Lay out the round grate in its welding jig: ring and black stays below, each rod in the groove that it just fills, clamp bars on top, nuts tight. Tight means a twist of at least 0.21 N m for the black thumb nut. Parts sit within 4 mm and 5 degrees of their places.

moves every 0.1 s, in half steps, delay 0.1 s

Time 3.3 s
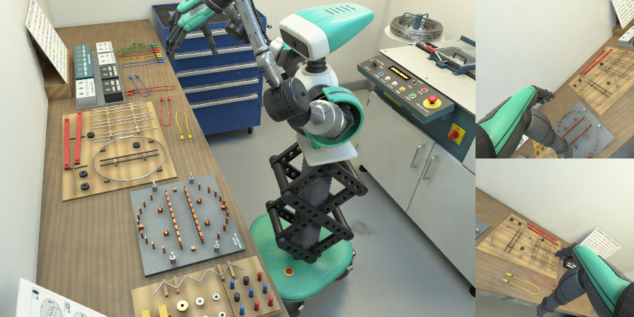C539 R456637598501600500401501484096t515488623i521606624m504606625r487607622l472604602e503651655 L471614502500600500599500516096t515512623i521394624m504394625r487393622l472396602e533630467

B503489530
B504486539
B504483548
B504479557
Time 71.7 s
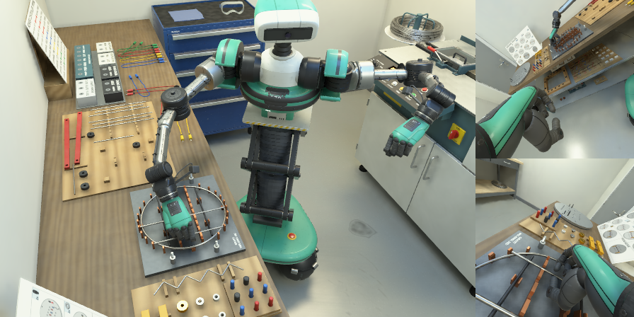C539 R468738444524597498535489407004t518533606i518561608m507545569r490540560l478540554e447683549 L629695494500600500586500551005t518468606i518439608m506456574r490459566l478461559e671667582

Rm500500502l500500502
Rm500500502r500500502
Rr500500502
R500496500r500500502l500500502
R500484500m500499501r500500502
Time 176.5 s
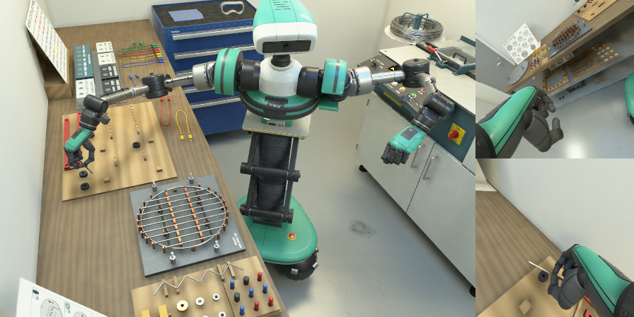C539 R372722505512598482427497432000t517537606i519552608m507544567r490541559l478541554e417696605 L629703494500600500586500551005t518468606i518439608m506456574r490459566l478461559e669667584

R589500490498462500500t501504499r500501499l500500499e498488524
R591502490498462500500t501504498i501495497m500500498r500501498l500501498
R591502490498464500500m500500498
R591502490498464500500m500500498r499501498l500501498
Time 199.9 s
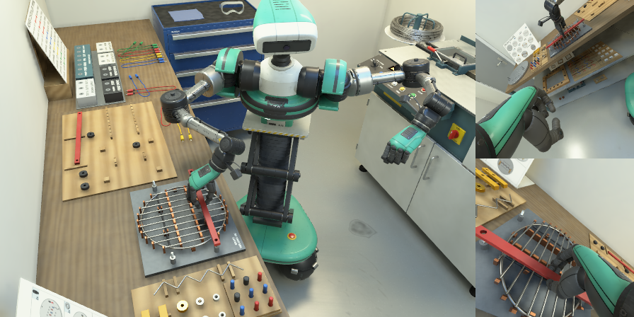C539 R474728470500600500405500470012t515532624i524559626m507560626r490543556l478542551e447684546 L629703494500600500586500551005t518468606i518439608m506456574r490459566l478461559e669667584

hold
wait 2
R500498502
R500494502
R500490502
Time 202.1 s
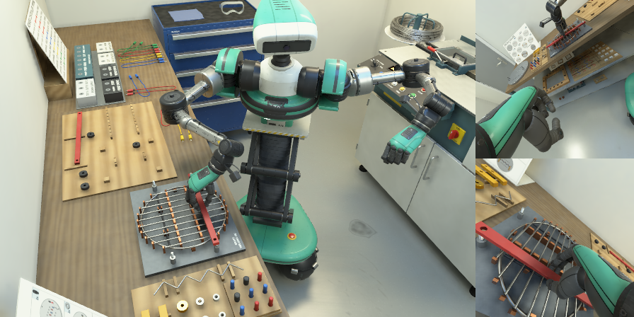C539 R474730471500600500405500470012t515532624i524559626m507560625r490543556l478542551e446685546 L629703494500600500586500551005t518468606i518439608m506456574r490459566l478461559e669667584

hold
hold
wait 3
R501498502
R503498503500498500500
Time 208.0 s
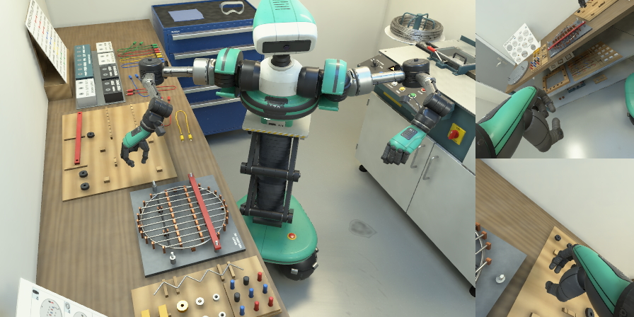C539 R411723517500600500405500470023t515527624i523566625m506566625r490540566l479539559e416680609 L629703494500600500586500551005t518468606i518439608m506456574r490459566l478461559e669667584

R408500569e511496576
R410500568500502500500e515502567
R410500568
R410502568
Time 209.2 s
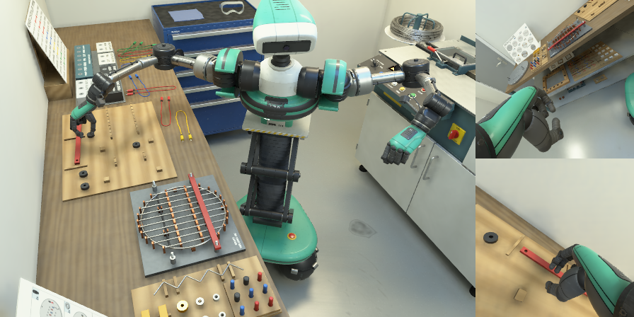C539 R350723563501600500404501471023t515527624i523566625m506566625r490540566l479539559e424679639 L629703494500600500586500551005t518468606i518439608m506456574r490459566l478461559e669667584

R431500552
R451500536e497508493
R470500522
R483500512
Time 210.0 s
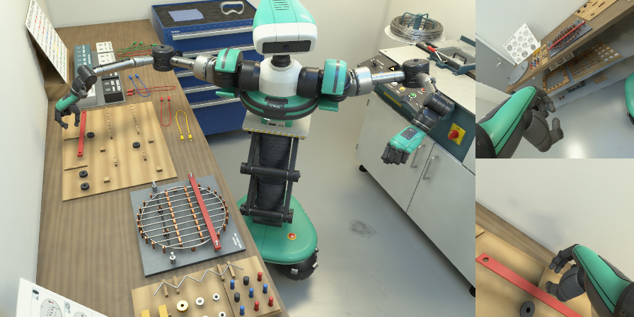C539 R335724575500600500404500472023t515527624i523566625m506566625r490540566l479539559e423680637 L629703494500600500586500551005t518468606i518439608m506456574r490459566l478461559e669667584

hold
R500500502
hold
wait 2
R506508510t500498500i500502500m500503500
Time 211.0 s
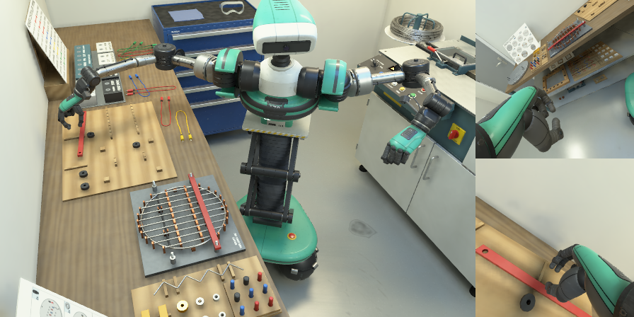C539 R338728580500600500404500473027t515526624i523568625m506568626r490540566l479539559e427679644 L629703494500600500586500551005t518468606i518439608m506456574r490459566l478461559e669667584

R509536514
R503526505
R500518500
R500510500
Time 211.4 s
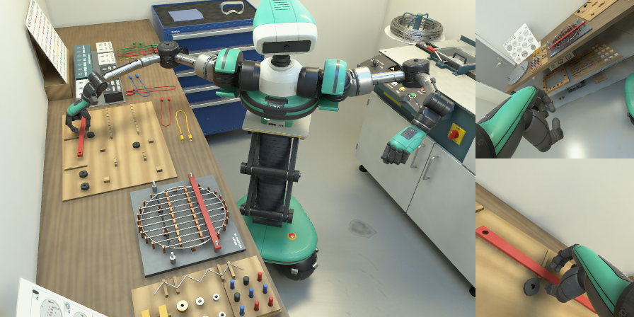C539 R340735583500600500404500473028t515526624i523568625m506568626r490540566l479539559e428680646 L629703494500600500586500551005t518468606i518439608m506456574r490459566l478461559e669667584

R500506500
hold
hold
hold
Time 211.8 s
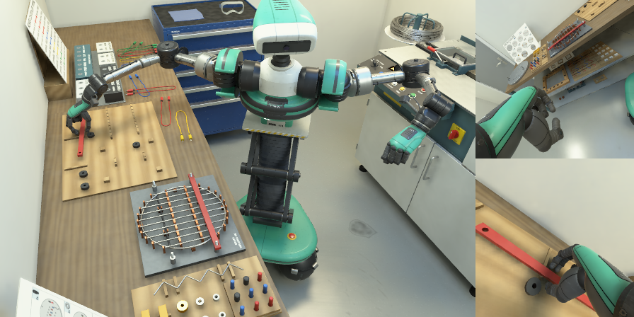C539 R340737583500600500404500473028t515526624i523568625m506568626r490540566l479539559e428680646 L629703494500600500586500551005t518468606i518439608m506456574r490459566l478461559e669667584

R500500500
R500504500
R500508500
R500508500
R500508500
R500508500
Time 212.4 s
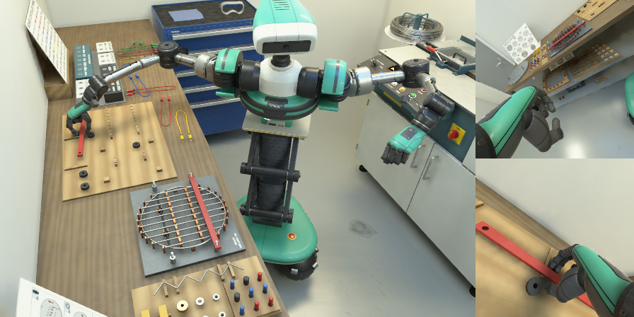C539 R340738583500600500404500473028t515526624i523568625m506568626r490540566l479539559e428680646 L629703494500600500586500551005t518468606i518439608m506456574r490459566l478461559e669667584

R502508500
R500500500
hold
hold
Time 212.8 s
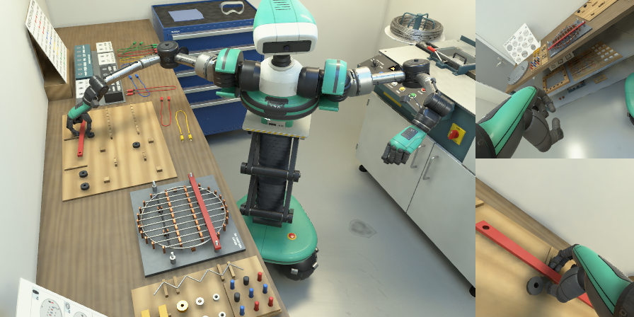C539 R340738583500600500404500473027t515526624i523568625m506569625r490540566l479539559e427680645 L629703494500600500586500551005t518468606i518439608m506456574r490459566l478461559e669667584

hold
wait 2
R501498502
R501494502t500502500i500498500m500497500
Rt500505500i500496500m500495500
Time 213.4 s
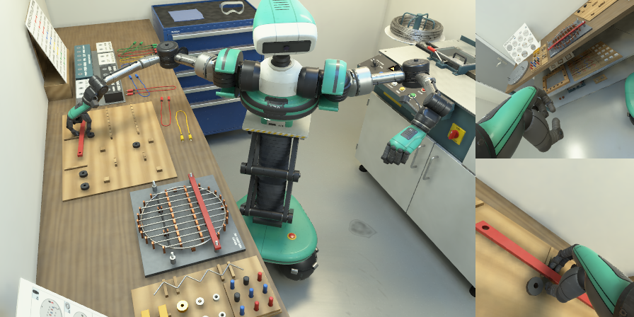C539 R340738583500600500404500473028t515526624i523568625m506568625r490540566l479539559e428680646 L629703494500600500586500551005t518468606i518439608m506456574r490459566l478461559e669667584

Ri500496500m500495500
Rt500504500i500495500m500495500
Rt500504500i500495500m500495500
Ri500495500m500494500
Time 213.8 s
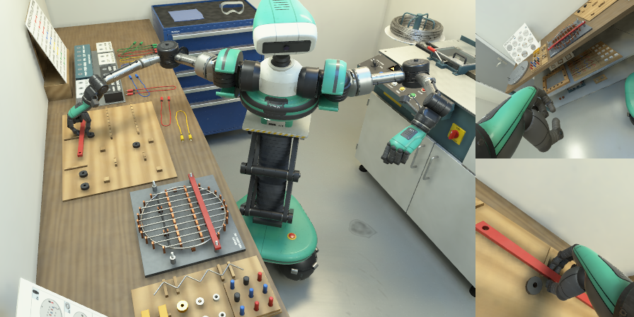C539 R340738583500600500404500473018t515530624i523564625m506563626r490540566l479539559e428679646 L629703494500600500586500551005t518468606i518439608m506456574r490459566l478461559e669667584

Rt500499500i500497500m500500499
Rt500507498i500497499m500496498r500500499l500500499
Rt501516495i499494498m499493497r500500497l500500497
Rt502522492i498491496m499490496
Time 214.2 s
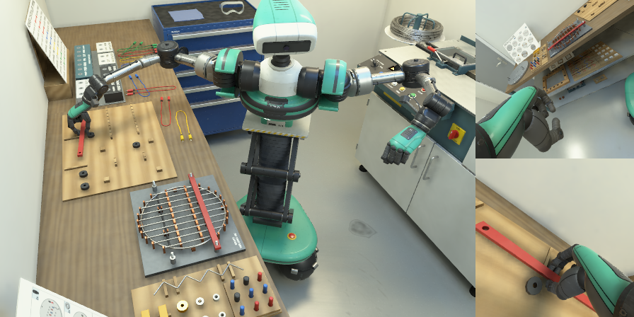C539 R340738583500600500404500473015t515531624i524561626m507561625r490540565l479539559e428679646 L629703494500600500586500551005t518468606i518439608m506456574r490459566l478461559e669667584

Rr500500497
Rt502521493i498490497m500490496r500500497l501501498
Ri499490497l501501498
Rr500500497l501501498
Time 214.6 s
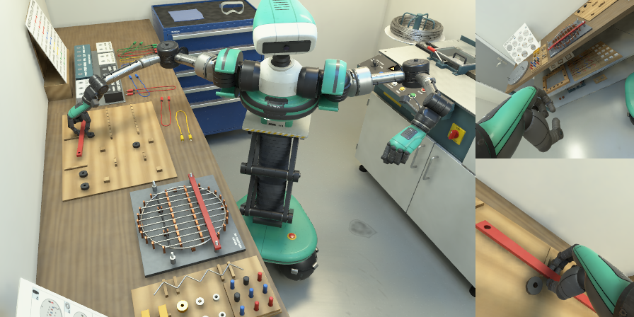C539 R340738583500600500404500473013t515533624i523561625m506560625r490540562l479540556e428679646 L629703494500600500586500551005t518468606i518439608m506456574r490459566l478461559e669667584

Rr500500497l500500498
hold
R500492500r500501497l500500498
R500484500
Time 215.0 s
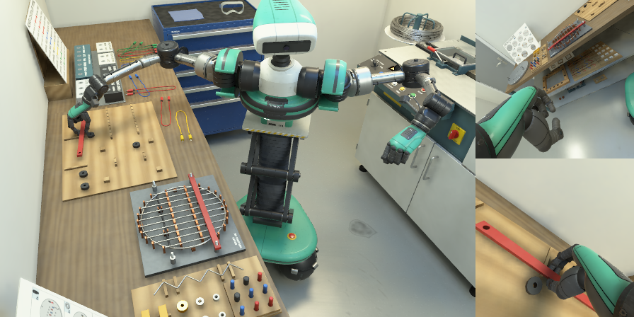C539 R340738583500600500404500473013t515533624i524561625m507560625r490540559l479540554e428679646 L629703494500600500586500551005t518468606i518439608m506456574r490459566l478461559e669667584

R500472500
R502458499m499489495r499501499l500501499
R511436490
R522422474
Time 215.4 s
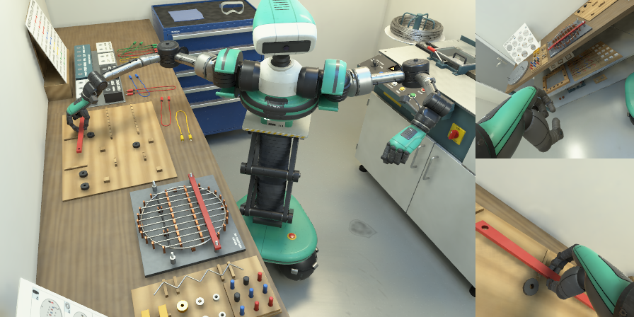C539 R341731583500600500404500474013t515533624i524561625m507560626r490541557l479541552e428678646 L629703494500600500586500551005t518468606i518439608m506456574r490459566l478461559e669667584

R542438450r500502499l500501499
R559466430500498500500
R566486417e491504486
R569494415500498498500
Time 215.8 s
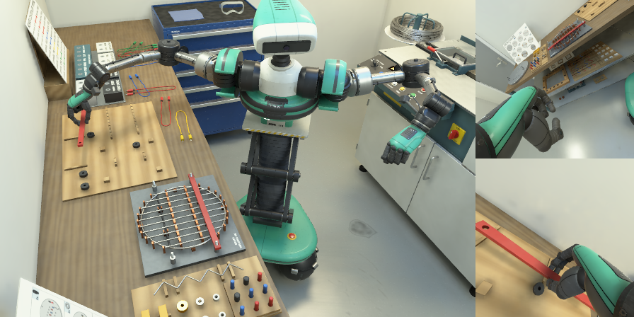C539 R351720571500600500404500473013t515533624i524560625m507560626r490543556l478542551e427677645 L629703494500600500586500551005t518468606i518439608m506456574r490459566l478461559e669667584

R569498415
R571500416
R571498416500498500500
R570498418
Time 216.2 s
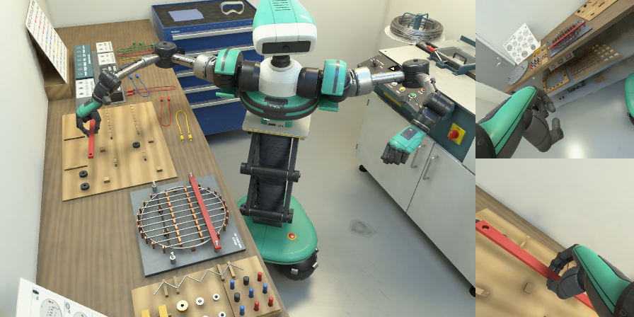C539 R366720553500600500404500472013t515533624i524560625m507560626r490543556l478542551e423677638 L629703494500600500586500551005t518468606i518439608m506456574r490459566l478461559e669668584

R568498417
R569498415
R571498416500498498500
R571498416
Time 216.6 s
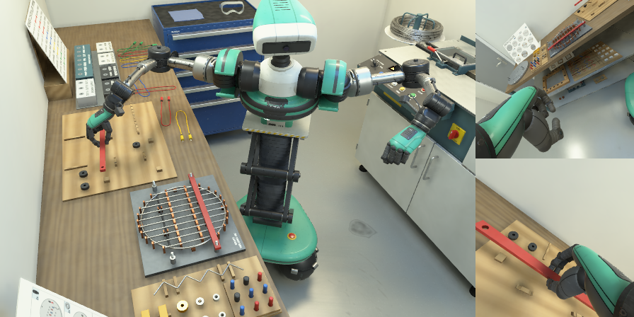C539 R381720535500600500404500471013t515533624i524560625m507560626r490543556l478542551e418678625 L629703494500600500586500551005t518468606i518439608m506456574r490459566l478461559e669668584

R569498415500498500500
R569498415
R569498415498498500500
R570500418e497504415
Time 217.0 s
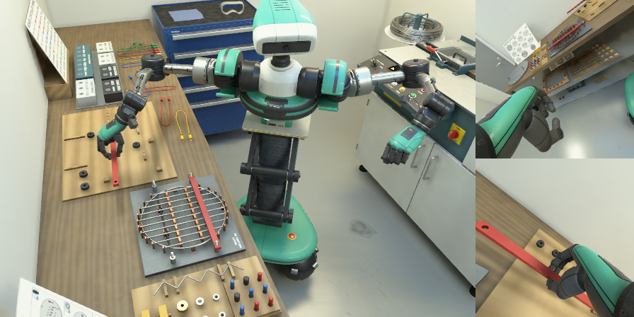C539 R396720517500600500405500470013t515533624i524561625m507560626r490543556l478542551e416681608 L629703494500600500586500551005t518468606i518439608m506456574r490459566l478461559e669668584

R570498418500498500500e504500413
R569494415
R571498416500498500500
R570500418
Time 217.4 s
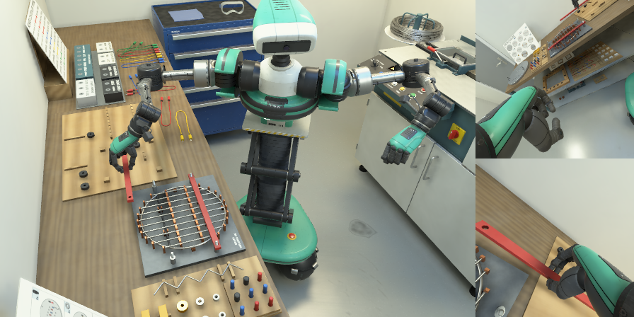C539 R411720499500600500405501469013t515533624i524561625m507560626r490543556l478542551e418681588 L629703494500600500586500551005t518468606i518439608m506456574r490459566l478461559e669667584

R570498418
R570498418500498500500t503520493
R571498416e545494410
R568500417498498500500e550492415
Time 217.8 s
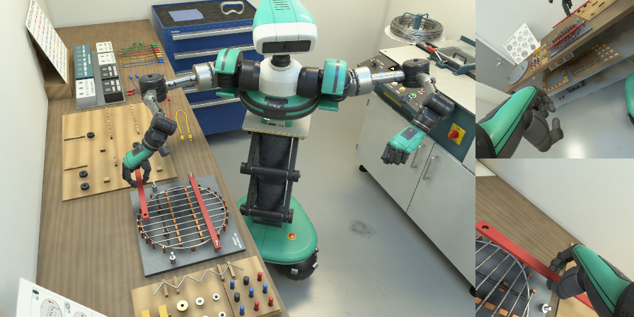C539 R424720483500600501405501468013t515533624i524560625m507560626r490543556l478542551e423682573 L629703494500600500586500551005t518468606i518439608m506456574r490459566l478461559e669667584

R566502421e555496420
R559506430e555500431
R545508447498498501500
R531508464
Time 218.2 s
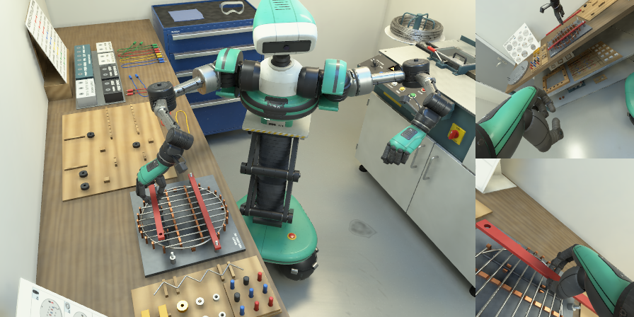C539 R438721466501600501405501468013t516533624i524561625m507560625r490543556l478542551e435681556 L629703494500600500586500551005t518468606i518439608m506456574r490459566l478461559e669667584

R520506478
R511504486
R506502491
R503500495
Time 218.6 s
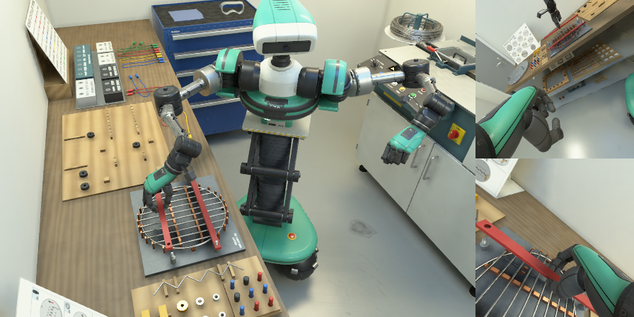C539 R443723460500600500406500467013t516533624i524561625m507560625r490543556l478542551e440682550 L629703494500600500586500551005t518468606i518439608m506456574r490459566l478461559e669667584

hold
hold
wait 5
R501496502
hold
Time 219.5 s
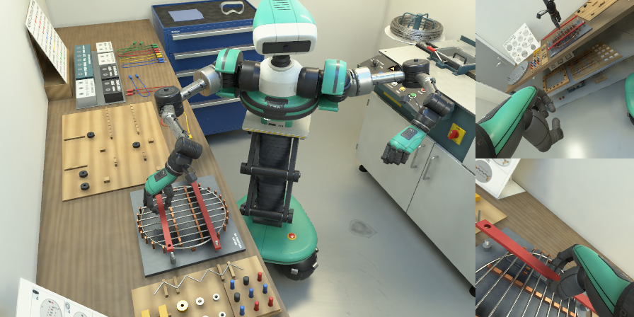C539 R443723459500600500406500467013t516533624i524561625m507560625r490543556l478542551e441682550 L629703494500600500586500551005t518468606i518439608m506456574r490459566l478461559e669667584

hold
hold
R500502502502500500500
R500506502504500501500
R500508502506498501500
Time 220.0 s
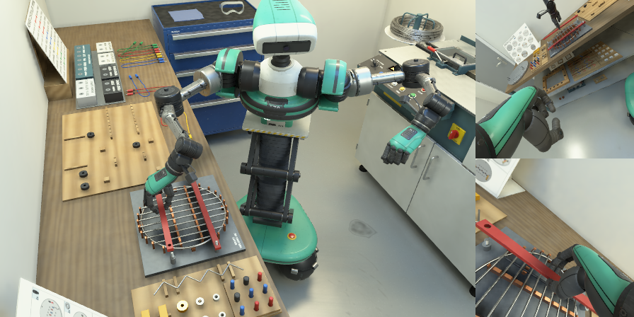C539 R443724460500600501406500467013t516533624i524561625m507560625r490543556l478542551e441682550 L629703494500600500586500551005t518468606i518439608m506456574r490459566l478461559e669667584

R500508500508498502500
R500510502508498502500
R500510502505498503500
R500508502
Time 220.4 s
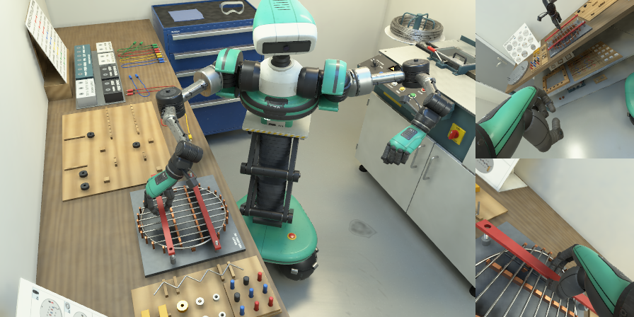C539 R443726460498600506406500465013t516533624i524561625m507560625r490543556l478542551e443682548 L629703494500600500586500551005t518468606i518439608m506456574r490459566l478461559e669667584

R500506500502500500500
R500504500
R500506500
R500508500
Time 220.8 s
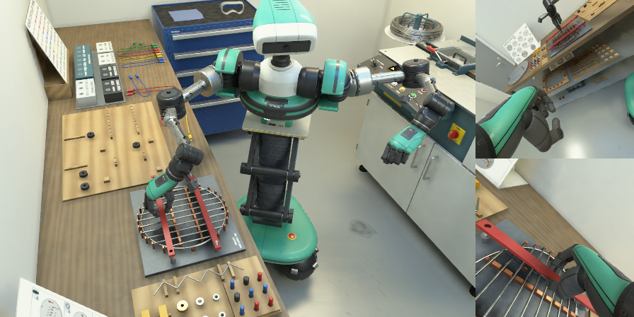C539 R443728460498600507406500465013t516533624i524561625m507560625r490543556l478542551e443683548 L629703494500600500586500551005t518468606i518439608m506456574r490459566l478461559e669667584

R500508502
R500512502
R500498500
hold
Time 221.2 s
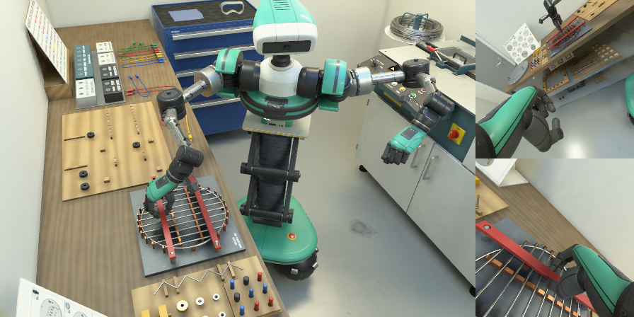C539 R443730460498600507406501465013t516533624i524561625m507560625r490543556l478542551e443684548 L629703494500600500586500551005t518468606i518439608m506456574r490459566l478461559e669667584

hold
hold
hold
hold
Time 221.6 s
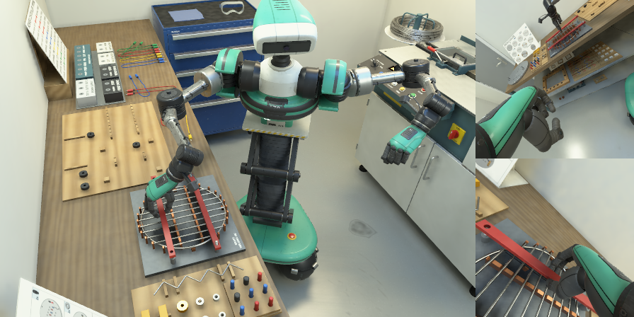C539 R443728460498600507406500465013t516533624i524561625m507560625r490543556l478542551e443683548 L629703494500600500586500551005t518468606i518439608m506456574r490459566l478461559e669667584

R500496502
R500492502
R502490500t501520493
R504492499
R505496497
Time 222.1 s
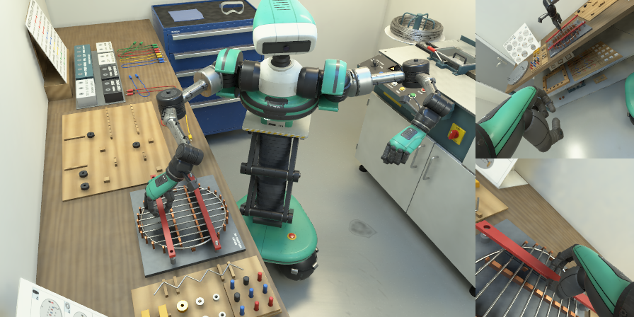C539 R443727460498600507406500465013t516533624i524561625m507560625r490543556l478542551e443683548 L629703494500600500586500551005t518468606i518439608m506456574r490459566l478461559e669667584

R502500499
hold
R500502502
R500502502
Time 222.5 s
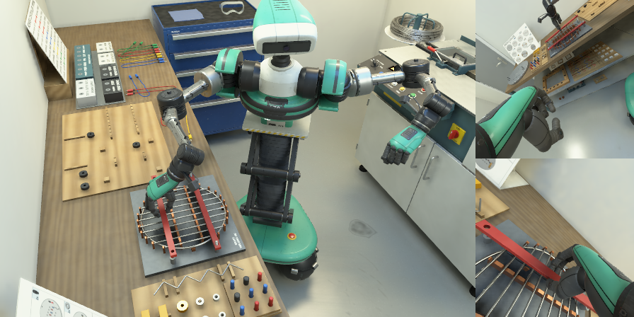C539 R444727460498600507406500465013t516533624i524561625m507560625r490543556l478542551e444683548 L629703494500600500586500551005t518468606i518439608m506456574r490459566l478461559e669667584

R500504500
R500506500
R500508500
R500512500
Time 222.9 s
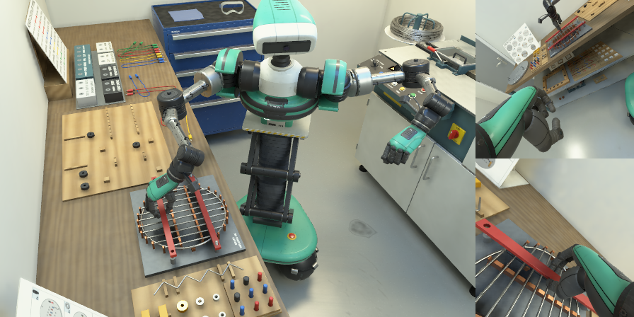C539 R444728460498600507406500465013t516533624i524560625m507560625r490543556l478542551e444683548 L629703494500600500586500551005t518468606i518439608m506456574r490459566l478461559e669667584

R500498500
hold
hold
hold
